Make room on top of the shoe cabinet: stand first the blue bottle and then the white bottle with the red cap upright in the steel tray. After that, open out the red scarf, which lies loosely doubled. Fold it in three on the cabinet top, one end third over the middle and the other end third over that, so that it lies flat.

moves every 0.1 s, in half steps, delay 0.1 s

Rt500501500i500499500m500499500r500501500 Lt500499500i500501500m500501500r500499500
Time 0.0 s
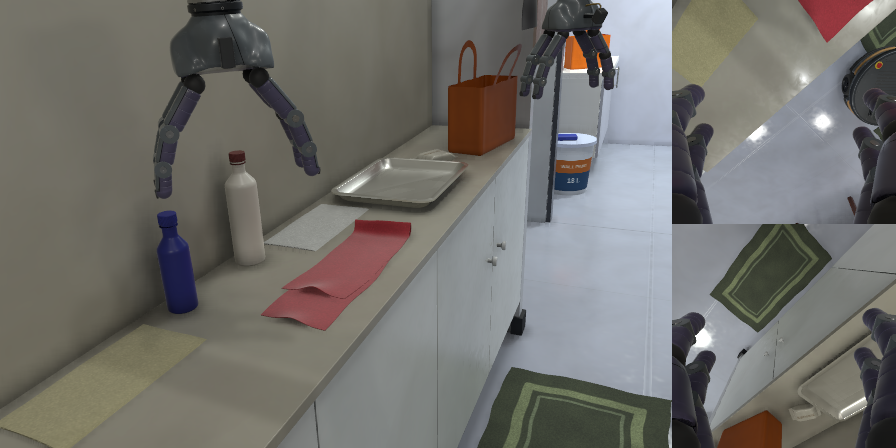C521 R618551562500600500405500469151t522413676i522587676m478587676r478413676e723500541 L465547419500600500595500531152t522588676i522412676m478412676r478588676e554480361

R508498506t500509500i500491500m500491500r500509500 L498502503502498501500t500491500i500509500m500509500r500491500
R520498513t500512500i500488500m500488500r500512500 L494504511503494502500t500488500i500512500m500512500r500488500
R534498525t500510500i500489500m500489500r500511500 L488508521505488504500t500489500i500511500m500511500r500489500
R548496536t500507499i500490499m500490499r500510499 L482512529505482507500t500493500i500511500m500511500r500489500
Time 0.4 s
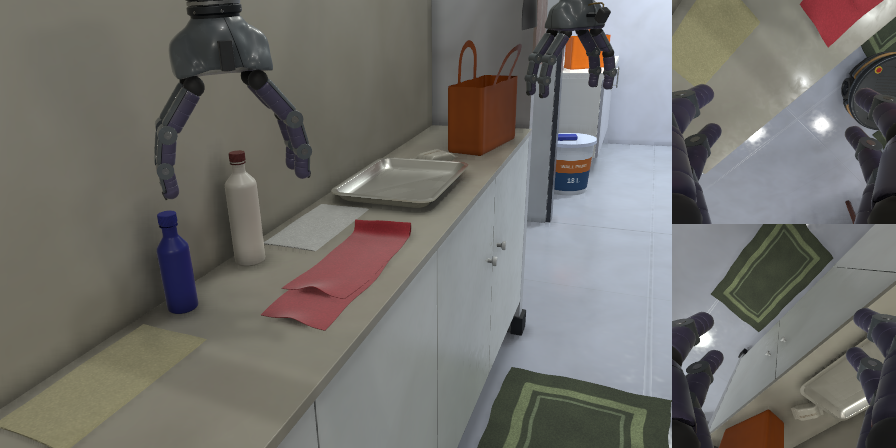C521 R620551563500600500405500469134t522423676i522576676m478576676r478424676e725500541 L464548420499600502594500534135t522577676i522423676m478423676r478577676e554480361

R556494542t500505500i500489500m500489500r500511500 L476518537507478508500t500495500i500511500m500511500r500489500
R558494543t500505500i500489500m500489500r500511500 L470522545510474510500t500495500i500511500m500511500r500489500
R548496536t500507500i500488500m500488500r500512500e532498498 L467524551511472512500t500494500i500511500m500511500r500489500
R533498523t500508500i500489500m500489500r500511500e522494497 L467526551513470513500t500493500i500511500m500511500r500489500
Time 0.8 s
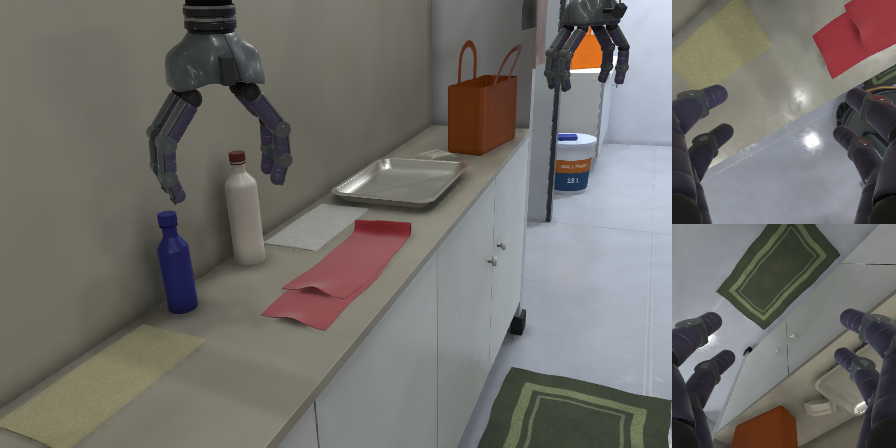C521 R632550572500600500405500469113t522431676i522563676m478563676r478437676e734502541 L458552430492599507586503550114t522569676i522436676m478436676r478564676e550482364

R517498514t500509500i500489500m500489500r500511500 L465526551512468514500t500492500i500504500m500504500r500496500
Rt500509500i500495500m500495500r500505500 L465526551510468513500t500491500i500505500m500505500r500495500
Rt500509500i500495500m500495500r500505500 L465526554511470512500t500491500
R500500500t500509500 L465526554513470513500t500499500i500507500m500507500r500493500
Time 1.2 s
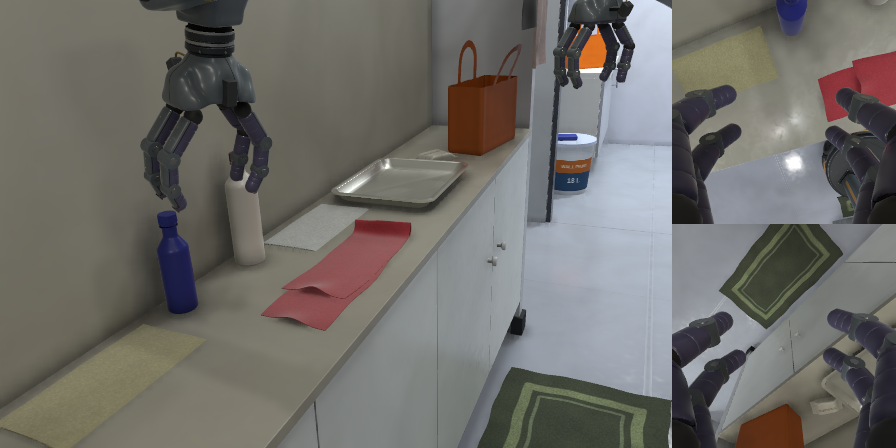C521 R636550575500600500405500469091t522442676i522552676m478552676r478448676e737501540 L450558441482598511571505570095t522558676i522445676m478445676r478555676e546484368

Rt500501500i500493500m500493500r500507500 L466526552512470514500t500490500i500522498m500522498r500478498
Rt500511499i500479497m500479497r500521497 L466526552512470514500t500501500i500501500m500501500r500499500
Rt500504500i500495500m500495500r500505500 L467524551512470514500t500499499i500493500m500493500r500507500e479522524
Rt500501500i500507500m500507500r500493500 L467524551511470512500
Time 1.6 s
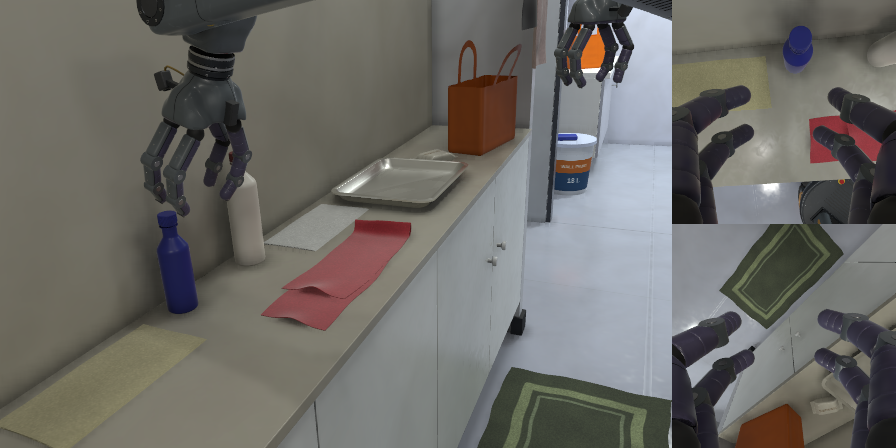C521 R636550575500600500405500469067t522452676i522538675m478538675r478462675e737501540 L442564453470594514553504585080t522554676i522455676m478455676r478545676e541487373

Ri500512501m500512501r500488501 L471522546511474512500t500499500
L476518537508478512500
L482512529505484509500
L489508520503488505500
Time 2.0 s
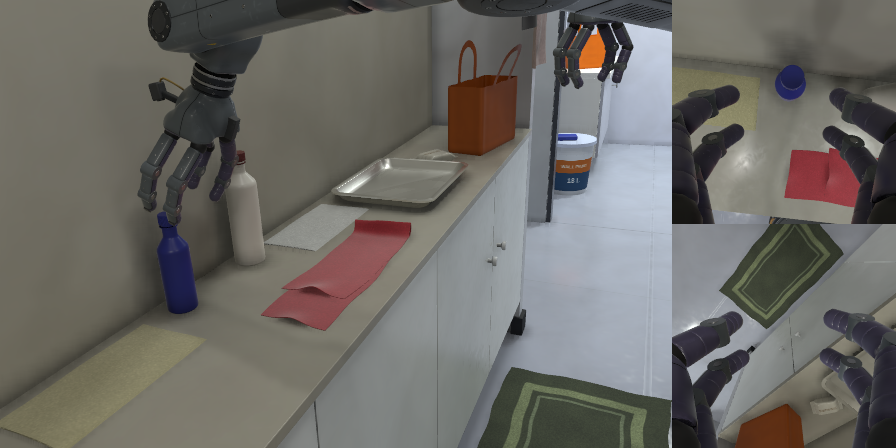C521 R635550575500600500405500469079t522451676i522549676m478549676r478451676e737501540 L436568462461591514536501593088t522553676i522447676m478447676r478553676e537492379

L494504511
L498502503502498501500
hold
hold
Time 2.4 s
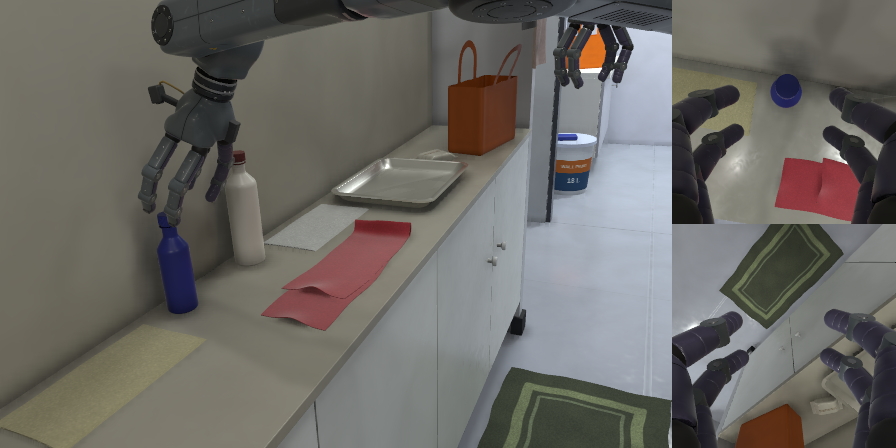C521 R636550575500600500405500469079t522451676i522549676m478549676r478451676e737501540 L434569464459590514532500595088t522553676i522447676m478447676r478553676e536494381

hold
hold
L504510501t500495500i500505500m500505500r500495500
L506524502
L505540504t500495500i500505500m500505500r500495500
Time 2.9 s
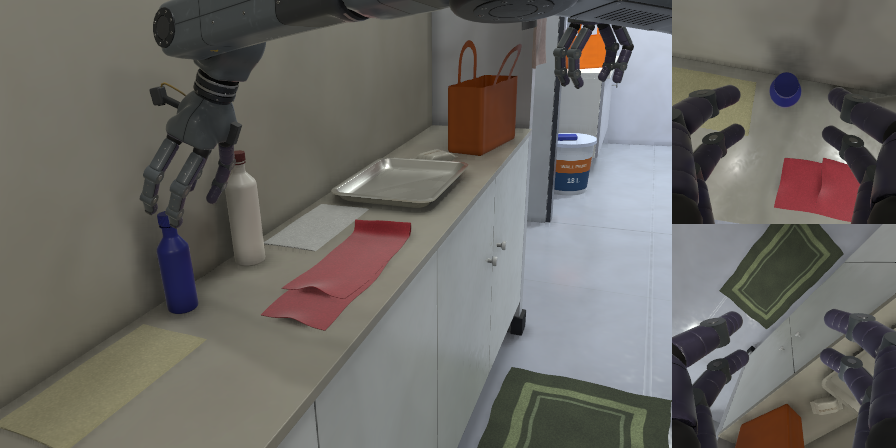C521 R636550575500600500405500469079t522451676i522549676m478549676r478451676e737501540 L435571464459590514532500595083t522551676i522449676m478449676r478551676e536493381

L499552507t500495500i500508500m500508500r500492500
L487564510t500499500i500501500m500501500r500499500
L474572510
L470570509
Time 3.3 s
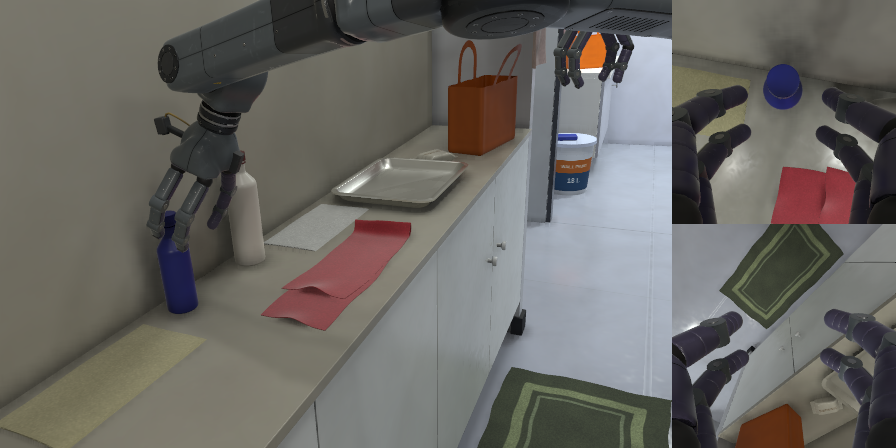C521 R636550575500600500405500469079t522451676i522549676m478549676r478451676e737501540 L433583466459590514532500595073t522547676i522454676m478454676r478546676e534497384

L473562509i500499500m500499500r500501500
L475552509
L479544507
L486534504
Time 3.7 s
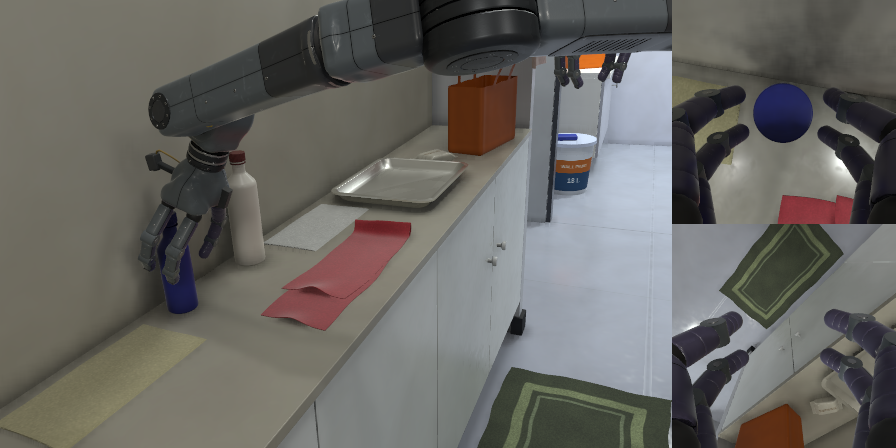C521 R636550575500600500405500469079t522451676i522549676m478549676r478451676e737501540 L427596468459590514532500595076t522547676i522453676m478453676r478547676e530505391

L490524503
L496510502
hold
L502498501
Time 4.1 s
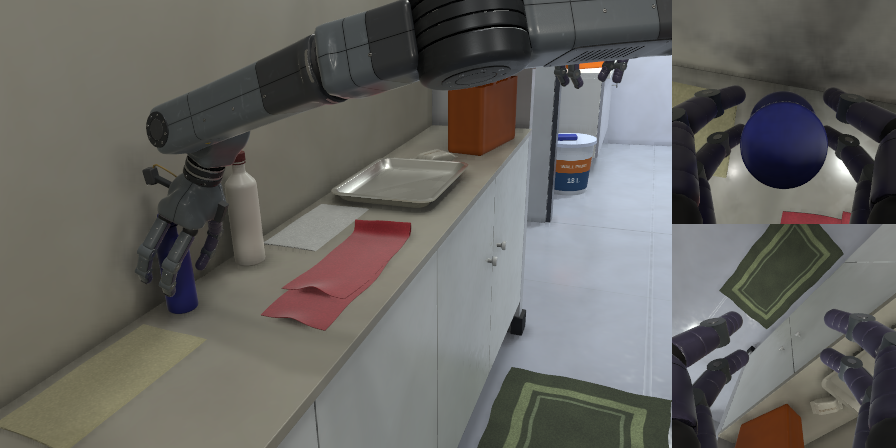C521 R636550575500600500405500469079t522451676i522549676m478549676r478451676e737501540 L425601469459590514532500595076t522547676i522453676m478453676r478547676e529509394

Lt500496500i500504500m500504500r500496500
Lt500488500i500512500m500512500r500488500
Lt500488500i500512500m500512500r500488500
Lt500488500i500512500m500512500r500488500
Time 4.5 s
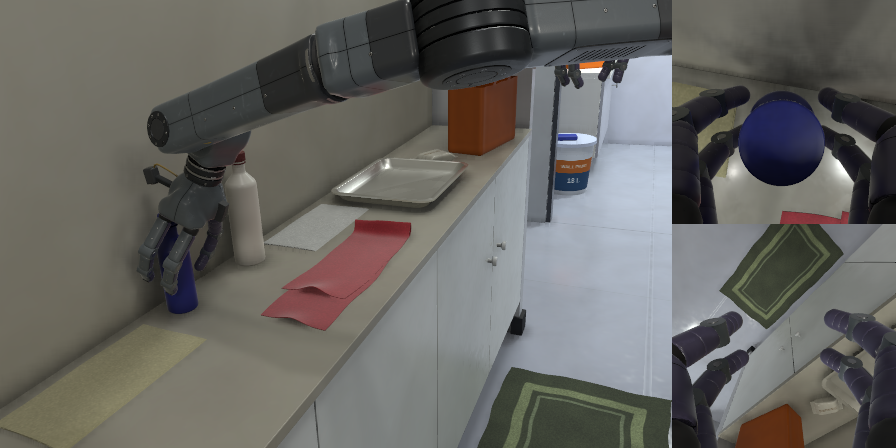C521 R636550575500600500405500469079t522451676i522549676m478549676r478451676e737501540 L425601469459590514532500595061t522539676i522460676m478460676r478540676e529509394

Lt500487500i500512500m500512500r500488500
Lt500487500i500512500m500512500r500488500
Lt500494500i500512500m500512500r500488500
Lt500499500i500505500m500499500r500501500
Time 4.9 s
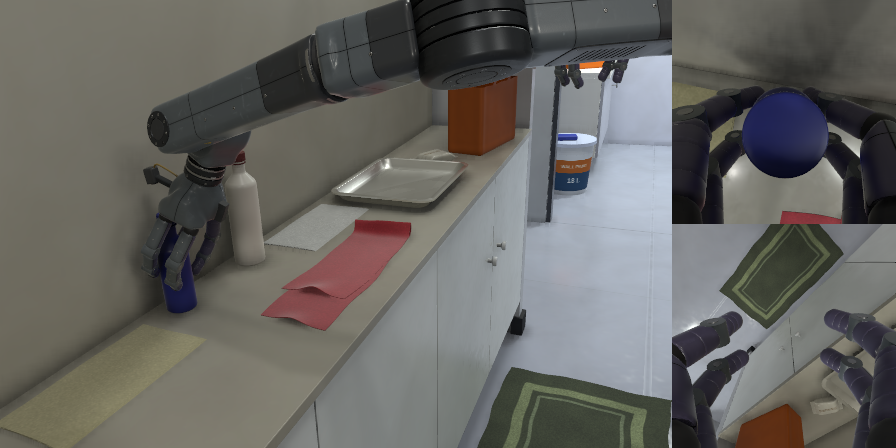C521 R636550575500600500405500469079t522451676i522549676m478549676r478451676e737501540 L425601469459590514532500595032t522525677i522473676m478472677r478528676e529509394

Lt500492497i500509497m500510496r500490496
Lt500484494i500518493m500521492r500479492
Lt500481493i500522491m500525491r500475491
Lt500486495i500518493m500520493r500480493
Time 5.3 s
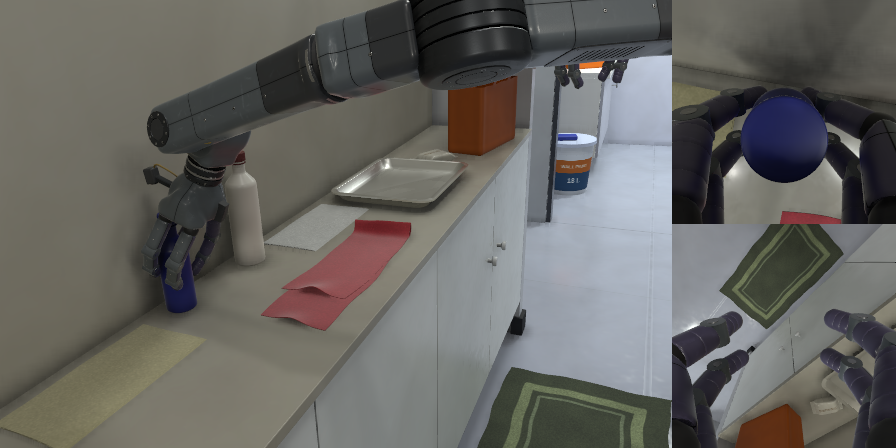C521 R636550575500600500405500469079t522451676i522549676m478549676r478451676e737501540 L425601469459590514532500595029t522523676i522475676m478473676r478526676e529509394

hold
hold
L501486498
L505470497
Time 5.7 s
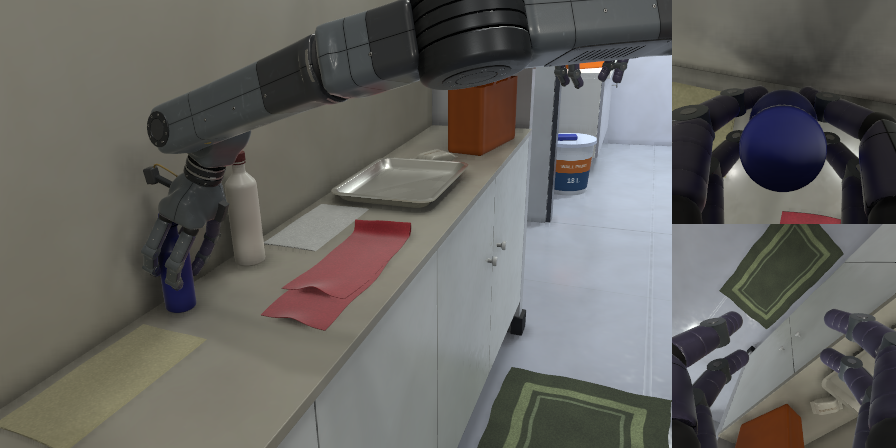C521 R636550575500600500405500469079t522451676i522549676m478549676r478451676e737501540 L425601469459590514532500595027t523522675i522476676m478473676r478526676e529509394

L512450497
L526438500
L551444513500504500500t499486495i500520493m500523492r500478492
L576460527498508499500t499484494i500523491m500526491r500475491
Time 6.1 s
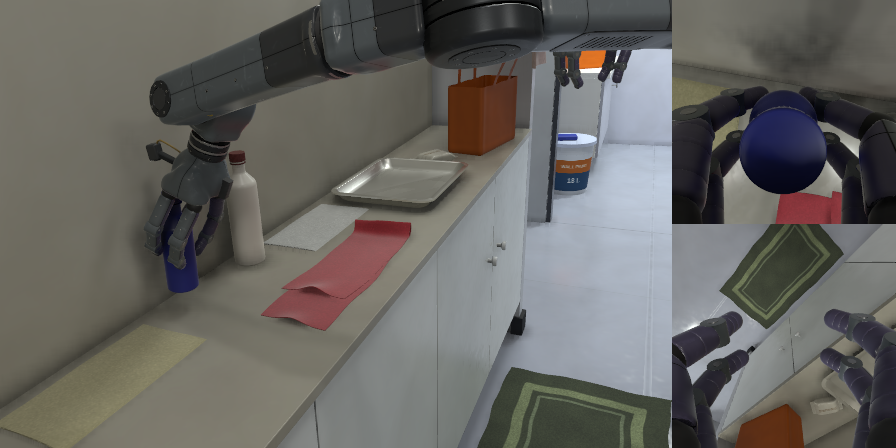C521 R636550575500600500405500469079t522451676i522549676m478549676r478451676e737501540 L429590469458590514532500595027t523522675i522476675m478473676r478526676e531503390

L589480540498510499500t499482493i500525490m500528489r500472489e514474473
L591494549498510499500
L586502558500510497500
L580502566500510497500t500483493
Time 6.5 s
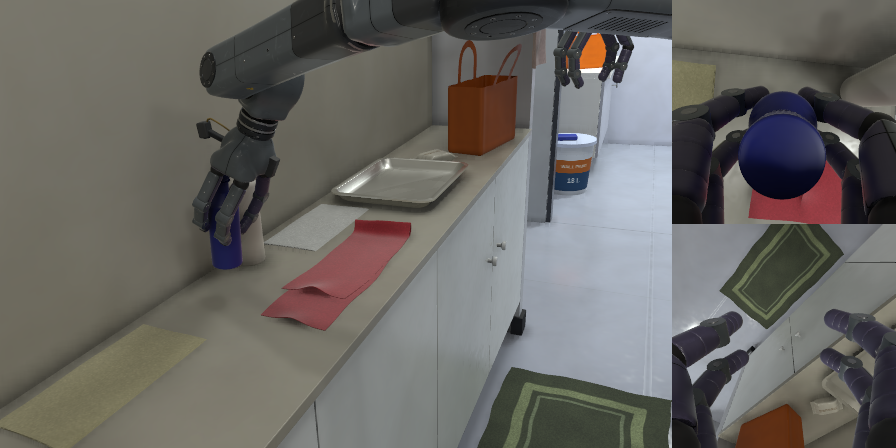C521 R636550575500600500405500469079t522451676i522549676m478549676r478451676e737501540 L449586478459590517539501592026t522522675i522477675m478473676r478526676e534497384

L574500574500512497500
L569498580498512499500
L565498582498512499500
L565500582501512498500
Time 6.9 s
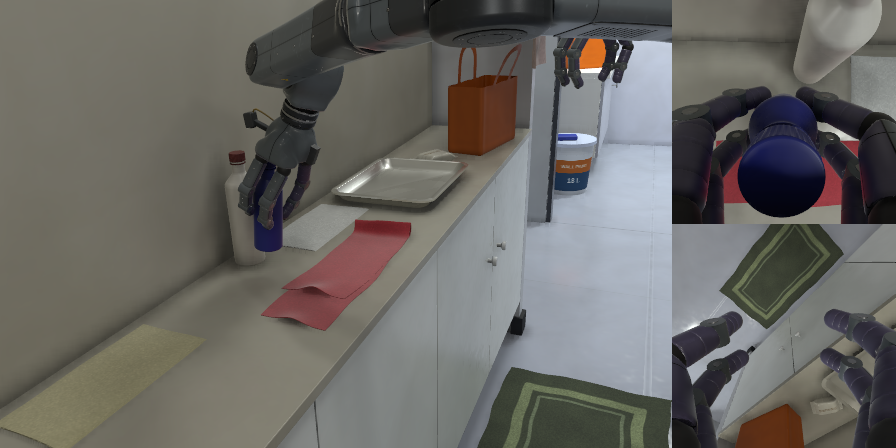C521 R636550575500600500405500469079t522451676i522549676m478549676r478451676e737501540 L465586495462590519547501588020t523519674i522479674m478473676r478526675e532499387

L565500582501512498500
L565498582500512500500
L565498582500512500500
L567498583500512500500
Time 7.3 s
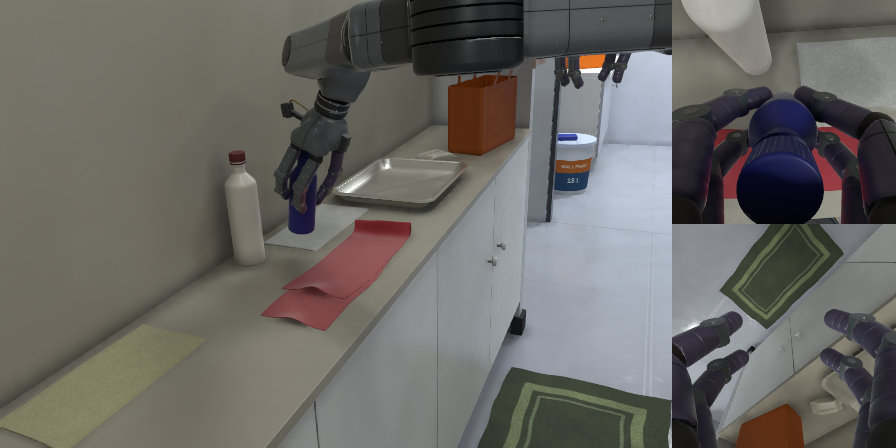C521 R636550575500600500405500469079t522451676i522549676m478549676r478451676e737501540 L479586513464590523555500584020t523518674i522479674m478473676r478526675e529507395

L565500582500512500500
L564498584500512500500
L564498584500512500500
L564498584500512500500e500540571
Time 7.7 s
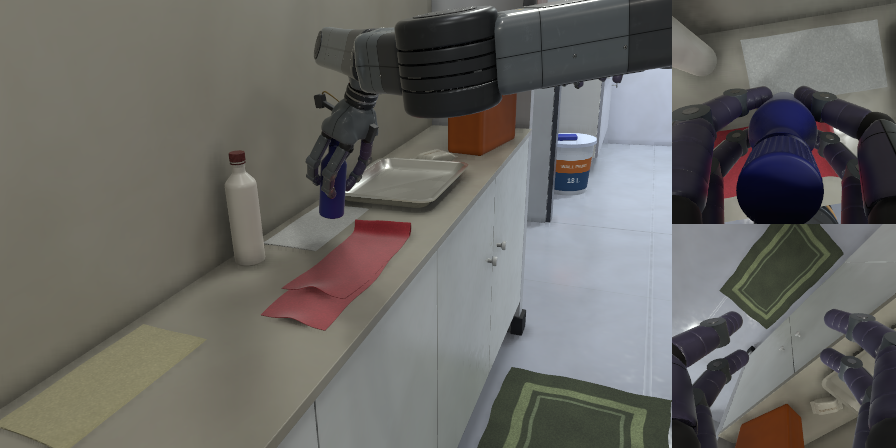C521 R636550575500600500405500469079t522451676i522549676m478549676r478451676e737501540 L493586531467591526562500578020t523518674i522479674m478473676r478526675e527518407

L561500584500510500500
L560498586500512500500
L560500586500512500500
L558498587500512500500
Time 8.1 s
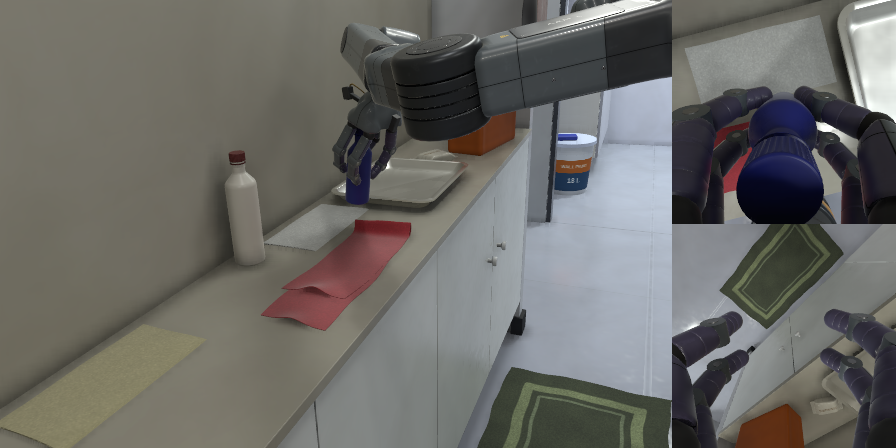C521 R636550575500600500405500469079t522451676i522549676m478549676r478451676e737501540 L507586550470591528569501573020t523518674i522479674m478473676r478526675e528527423

L556498588500512500500
L556498588500512500500
L556500588500512500500
L554498589502512501500
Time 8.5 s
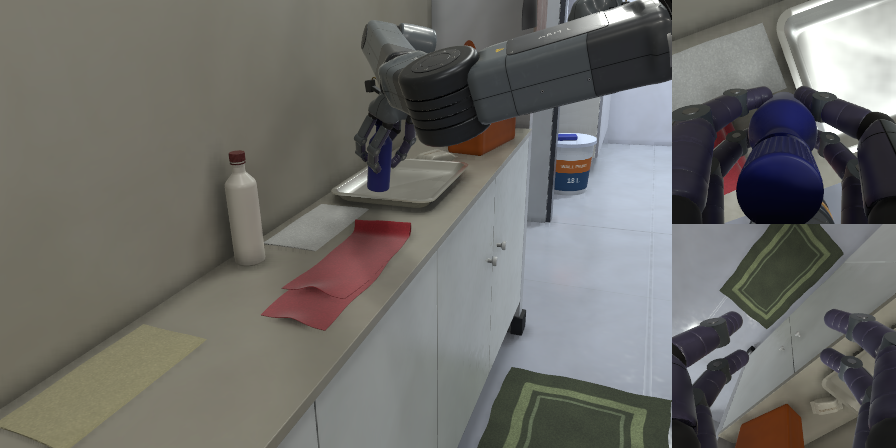C521 R636550575500600500405500469079t522451676i522549676m478549676r478451676e737501540 L519586570473592530575501566020t523518674i522479674m478473676r478526675e533533442

L553498591502512501500
L553498591503512500500
L552498589503512500500
L552498589502512501500
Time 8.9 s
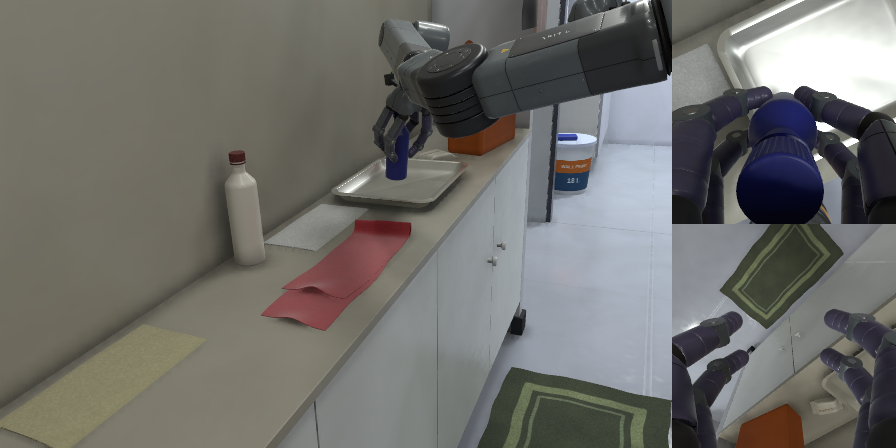C521 R636550575500600500405500469079t522451676i522549676m478549676r478451676e737501540 L531586590476592532581500559020t523518674i522479674m478473676r478526675e541535460

L552500589500512500500
L552500589500512500500
L553498588502512501500
L548500584503512500500
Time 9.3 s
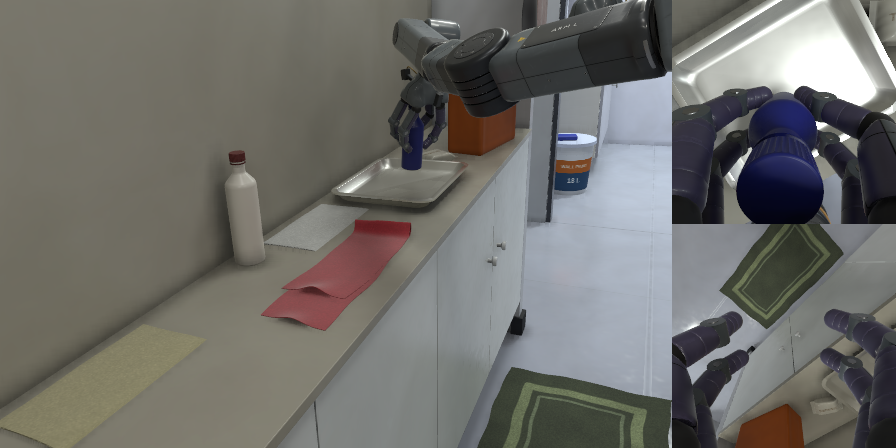C521 R636550575500600500405500469079t522451676i522549676m478549676r478451676e737501540 L543586609480592533586501551020t523518674i522479674m478473676r478526675e555531479

L538510568503508500500
L527522550503506502500
L513528526
L502526507
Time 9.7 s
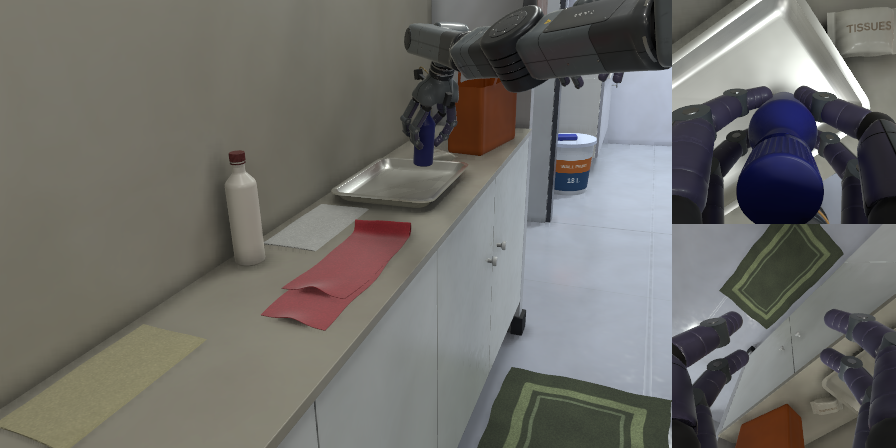C521 R636550575500600500405500469079t522451676i522549676m478549676r478451676e737501540 L551589623481592535589501546020t523518674i522479674m478473676r478526675e572525493

L497516500503500500500
hold
hold
L500500500
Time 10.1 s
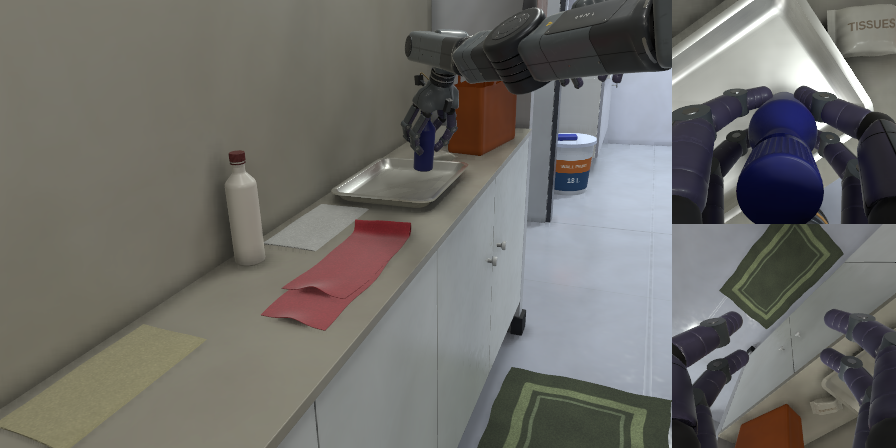C521 R636550575500600500405500469079t522451676i522549676m478549676r478451676e737501540 L551592623481592536589500546020t523518674i522479674m478473676r478526675e574526494

hold
L499508502497500498500
L499514502492500497500
L498504503
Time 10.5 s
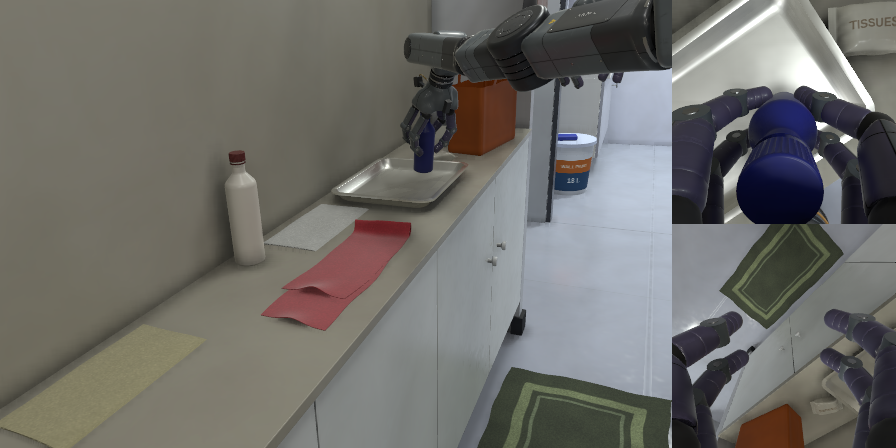C521 R636550575500600500405500469079t522451676i522549676m478549676r478451676e737501540 L550594623483592534589500546020t523518674i522479674m478473676r478526675e576525495

L498494503e521486509
L497498500498498499500e511492506
L502514494497500498500e510500503
L505520491496500499500e507504501
